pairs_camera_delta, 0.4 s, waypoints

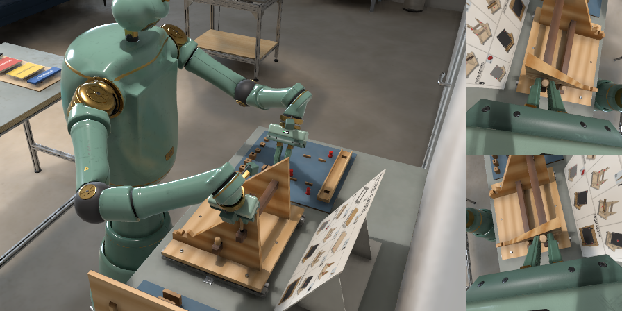R 20 156 1222, 19 46 86, 90 26 -34, 14. L 138 35 1446, -23 97 11, -91 -25 34, 14. Base. Camera 1037, 2 -82 -56

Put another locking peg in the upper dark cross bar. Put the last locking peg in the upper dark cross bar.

R: position x=+0 y=+0 z=+0 grip=-14 | L: position x=-1 y=+8 z=+6 grip=-14 | base forward=+0 left=+0 turn_left=+0.0
